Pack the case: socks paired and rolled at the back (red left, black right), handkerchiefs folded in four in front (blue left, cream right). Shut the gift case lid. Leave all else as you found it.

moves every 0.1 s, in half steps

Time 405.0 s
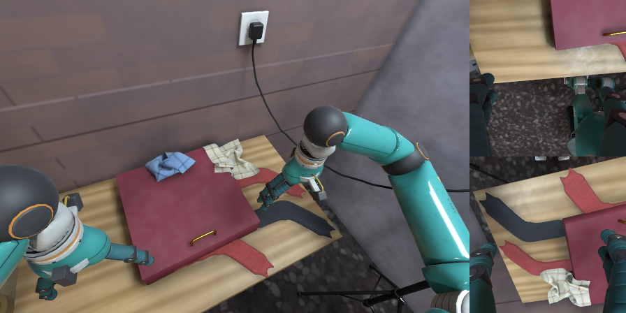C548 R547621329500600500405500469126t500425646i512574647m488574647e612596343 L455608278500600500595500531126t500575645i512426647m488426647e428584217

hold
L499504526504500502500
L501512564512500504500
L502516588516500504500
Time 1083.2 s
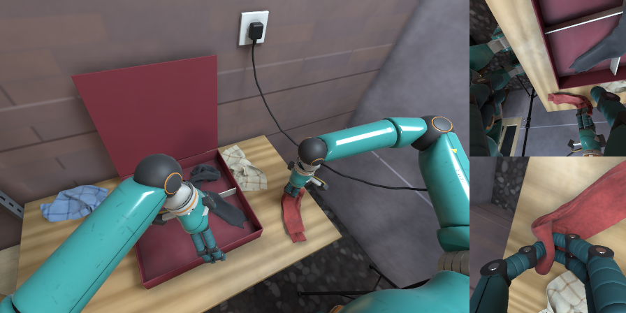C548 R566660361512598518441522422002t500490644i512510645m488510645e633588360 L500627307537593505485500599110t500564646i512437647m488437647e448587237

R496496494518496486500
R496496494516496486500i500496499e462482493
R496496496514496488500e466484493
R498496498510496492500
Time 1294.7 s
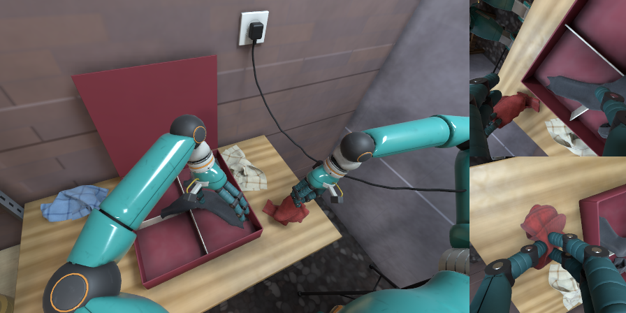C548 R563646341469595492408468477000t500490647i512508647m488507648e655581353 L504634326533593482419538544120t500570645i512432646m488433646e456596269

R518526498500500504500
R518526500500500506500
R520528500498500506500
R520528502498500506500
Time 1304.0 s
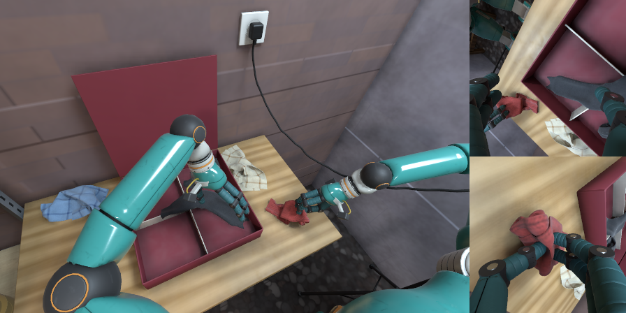C548 R569659341436577496423436495005t500489644i512512646m488511646e677593345 L504634326533593482419538544120t500570645i512432646m488432646e456596269

hold
hold
hold
R502506500500500502500
R504512498
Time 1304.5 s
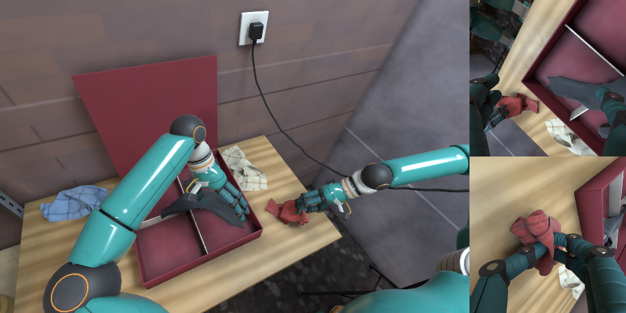C548 R569660341435576495424435495005t500489644i512511646m488511646e678593345 L504634326533593482419538544120t500570645i512432646m488432646e456596269

R506516498500500504500
R504516500
R504514502500500502500
R506512502500500502500
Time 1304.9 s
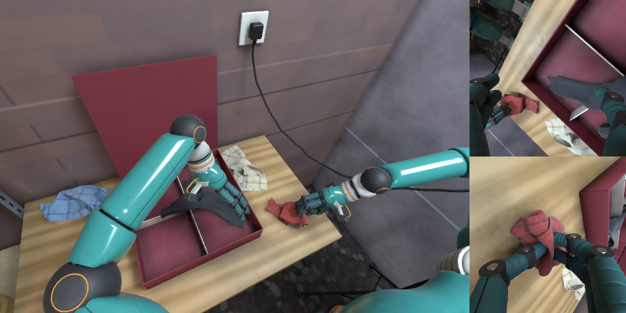C548 R569663341433574495426433495005t500489644i512511646m488511646e679595345 L504634326533593482419538544120t500570645i512432646m488432646e456596269

R510512502500500504500
R516512500
R518510500500500502500
R516510502500500502500
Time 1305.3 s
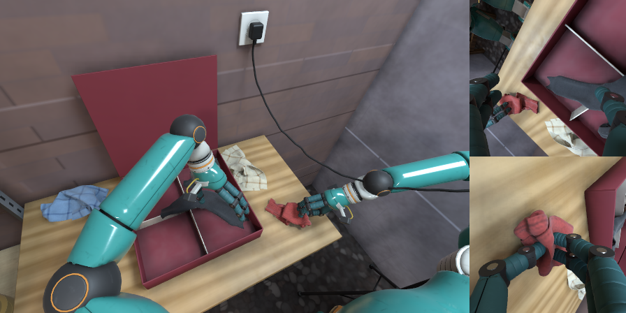C548 R572665341432573495427432495005t500489644i512511646m488511646e682595343 L504634326533593482419538544120t500570645i512432646m488432646e456596269

R516510502
R520510500
R522508500
R520508502
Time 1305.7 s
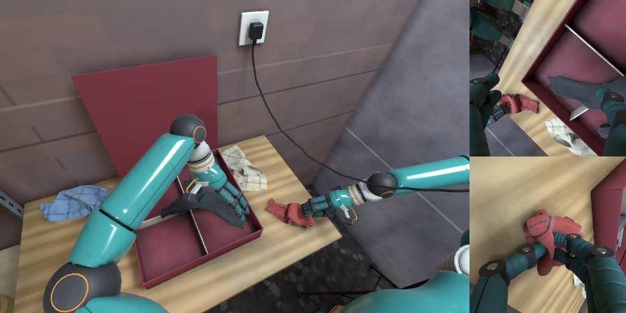C548 R577668342431572496428431495005t500489644i512511646m488511646e685595340 L504634326533593482419538544120t500570645i512432646m488432646e456596269

R520506500
R520504502
R520504502
R518506502
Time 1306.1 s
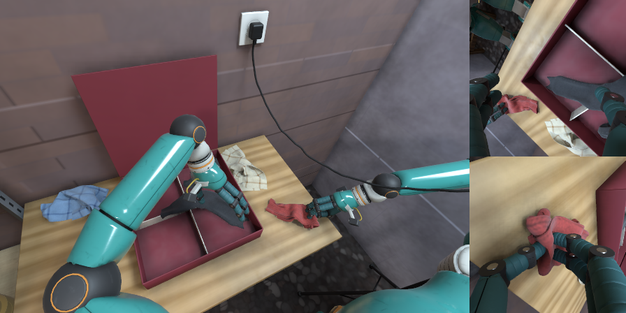C548 R581669342431572496428431495005t500489644i512511646m488511646e688595336 L504634326533593482419538544120t500570645i512432646m488433646e456596269

R512504500
hold
hold
hold
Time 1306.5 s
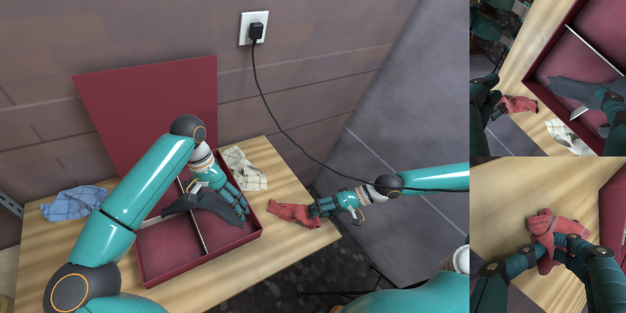C548 R582669342431572495428431495005t500489644i512511646m488511646e690595335 L504634326533593482419538544120t500570645i512432646m488432646e456596269

R500500500500500488500
R500498500501500474500m500494498
R502498500503500468500t500504499i500495499m500496499
R502498500503500470500t500497501i500502500m500502500e465490529
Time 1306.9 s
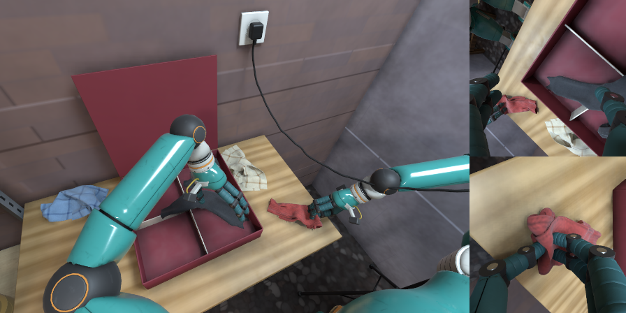C548 R583669342445584496417445494006t500489644i512512646m488511646e686594339 L504634326533593482419538544120t500570645i512432646m488433646e456596269

R502500500503500470500t500492502i500507501m500507501
R504500502503500468500i500505500m500506500
R508498502503500468500t500486501i500513500m500513501
R510496500503500470500t500496500i500506500m500507500
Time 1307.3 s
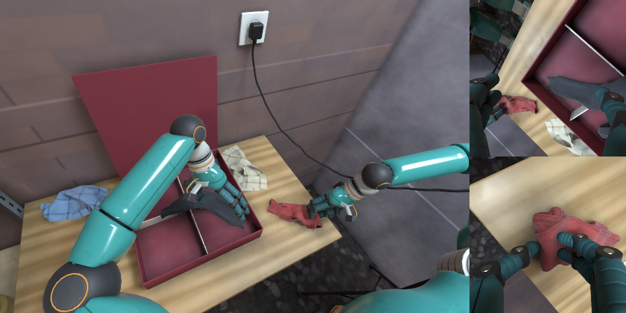C548 R585668342466594498406466493027t500477646i512522647m488522647e677592345 L504634326533593482419538544120t500570645i512432646m488432646e456596269

R506490500500504480500t500492500i500513500m500513500
R500482502500508490500t500497499i500507499m500508499
R496478504500510494500t500494499i500509499m500508499
R496478502500508494500t500496500i500502500m500502500
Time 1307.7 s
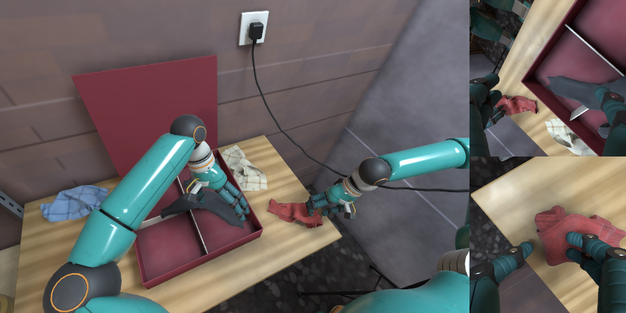C548 R585665343474597500403474499042t500472645i512531646m488531646e673590348 L504634326533593482419538544120t500570645i512432646m488432646e456596269

R496478502500508494500i500499500m500499500
R494478502500510494500
R484482498498510492500t500499500i500498500
R474488495498510488500
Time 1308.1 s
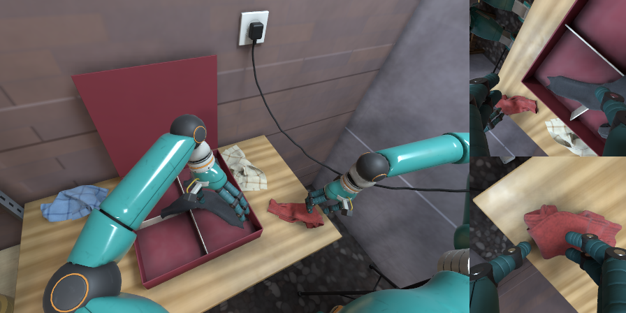C548 R584661343478598501403478505043t500470646i512530646m488530646e669588349 L504634326533593482419538544120t500570645i512432646m488432646e456596269

R470492495498510484500
R468492495498510484500e431482524
R468492493498510486500e434480519
R472492493500510486500
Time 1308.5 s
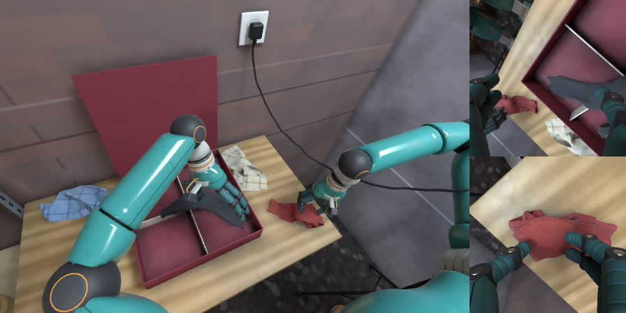C548 R576659341491600501401491514043t500470645i512529646m488530646e655585355 L504634326533593482419538544120t500570645i512432646m488432646e456596269

R484494494500506492500
R494498498500502498500
R500500500
hold
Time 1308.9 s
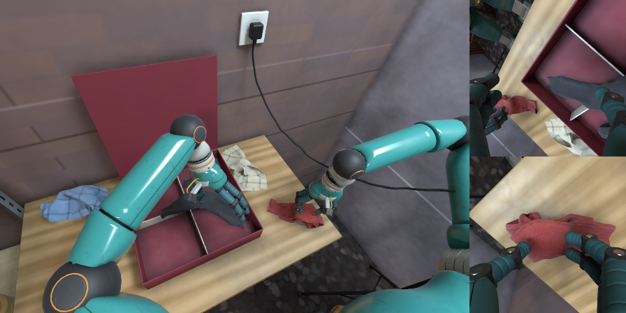C548 R575658341494600501401493516043t500470645i512529646m488530646e650584356 L504634326533593482419538544120t500570645i512432646m488432646e456596269

R500500500500500498500t500501500
R498508502498498494500t500501500
R496514504498494490500m500501500
R496518504498492488500m500499500
